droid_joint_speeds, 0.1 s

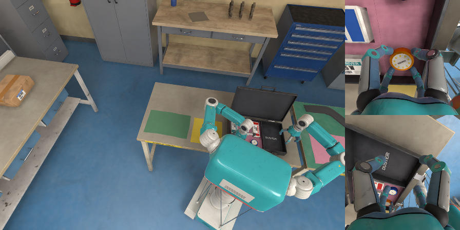R joints 85 54 -61 105 96 -99 -111, 450 -181 150, 0 1 -100, -100 0 0, 90, tips 0 -52 123, 52 0 123, 0 52 123, -52 0 123. L joints 75 41 -68 132 -98 95 -8, 303 111 44, 1 0 -100, -36 -93 -1, 54, tips 0 32 123, 34 0 123, 0 -35 123, -33 0 123. Torso joints 357. Base. Camera -564 162 1360, 49 31 -82, 54 -84 1

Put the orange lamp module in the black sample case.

[0.00, -0.01, 0.00, -0.01, 0.00, 0.00, 0.00, 0.29, 0.000, 0.000, 0.000, 0.000, 0.000, 0.000, 0.000, 0.000, 0.000, 0.000, 0.000, 0.000, 0.20, 0.04, 0.22, -0.02, 0.35, 0.09, -0.25, 0.43, 0.000, 0.000, 0.000, -0.009, 0.000, 0.000, 0.000, 0.012, 0.000, 0.000, 0.000, 0.000, 0.000, 0.000, 0.000, 0.00]
